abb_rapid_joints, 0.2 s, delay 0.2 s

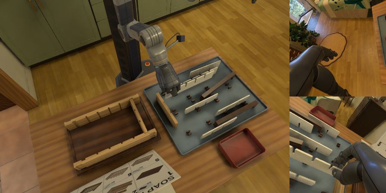R joints -5 6 34 113 0 -78 5, 443 -366 102, 11 7 -99, 83 -55 6, 0, tips 14 39 123, 23 53 125, 6 54 123, -10 43 56, -22 42 51. L joints -12 41 -4 110 -8 -115 10, 493 113 266, 0 0 -100, -100 0 0, 96, tips 15 12 123, 21 -106 124, 4 -106 125, -13 -107 122, -28 -104 102. Torso joints 671. Base. Camera 603 -761 759, -32 40 -86, 83 55 -5
T_ROB_R: MoveAbsJ [-4.5,6.4,33.6,113.0,-0.2,-77.6,5.4], vmax, fine, tool0;
T_ROB_R: g_MoveTo 0.0;
T_ROB_R: Set_thumb [14.3,39.3,123.4];
T_ROB_R: Set_index [22.7,52.6,124.9];
T_ROB_R: Set_middle [5.5,54.1,123.4];
T_ROB_R: Set_ring [-10.3,42.9,55.7];
T_ROB_R: Set_little [-22.0,42.2,51.0];
T_ROB_L: MoveAbsJ [-12.3,41.0,-3.7,110.4,-7.8,-115.3,10.2], vmax, fine, tool0;
T_ROB_L: g_MoveTo 96.0;
T_ROB_L: Set_thumb [15.0,12.0,123.1];
T_ROB_L: Set_index [21.1,-105.7,124.2];
T_ROB_L: Set_middle [4.0,-106.2,125.3];
T_ROB_L: Set_ring [-12.6,-106.9,121.5];
T_ROB_L: Set_little [-28.2,-104.4,102.2];
Set_torso [670.5];
Set_base [0.0,0.0,0.0];

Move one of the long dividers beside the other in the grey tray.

T_ROB_R: MoveAbsJ [-5.4,1.7,32.9,109.0,1.1,-69.5,7.8], vmax, fine, tool0;
T_ROB_R: Set_thumb [16.9,54.7,117.3];
T_ROB_R: Set_index [21.1,43.1,120.7];
T_ROB_R: Set_middle [5.3,48.2,120.7];
T_ROB_R: Set_ring [-10.5,43.2,55.4];
T_ROB_R: Set_little [-21.4,41.3,50.7];
Set_base [-0.2,0.0,0.0];
